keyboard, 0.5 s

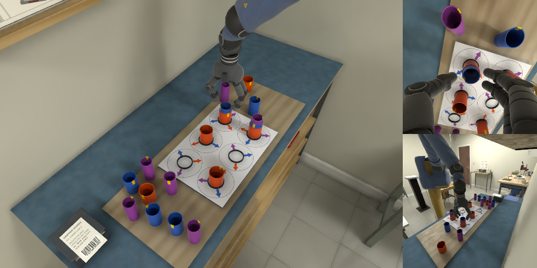R 91 764 829, -1 100 -3, 92 -1 -39, 56, tips 0 -40 177, 15 39 178, -15 39 178. Camera 887, 0 76 65, 100 0 0

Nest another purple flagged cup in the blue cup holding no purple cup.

> d3 r17 w84 i1 e10
